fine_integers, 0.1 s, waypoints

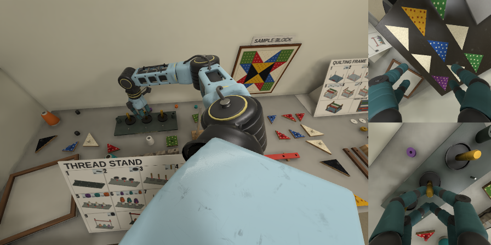R 496 -407 70, 0 0 -100, -99 15 0, 7, tips 19 -11 130, 19 12 131, -19 4 130, -19 -5 130. L 434 315 313, 0 0 -100, 13 99 0, 80, tips 18 48 131, 19 -48 131, -19 -49 131, -19 48 131. Base. Head -64 52. Camera 87 -68 634, 27 -55 -79, -90 -44 0
49633,-40679,6984,20421,-23850,-19,681,1896,-1117,12982,1857,1184,13061,-1857,427,12974,-1857,-517,12981,43425,31534,31299,1991,31338,-26,8043,1815,4818,13077,1857,-4845,13094,-1857,-4852,13099,-1857,4839,13118,0,0,0,-11108,9102

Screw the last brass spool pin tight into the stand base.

49899,-40769,6986,18291,-25513,-50,0,1893,1311,11567,1857,-2504,10496,-1857,-2907,10264,-1857,2859,10352,43401,31556,31303,1868,31325,6,8004,1816,4840,13075,1857,-4843,13088,-1857,-4849,13092,-1857,4836,13109,-30,-41,5,-11068,9112
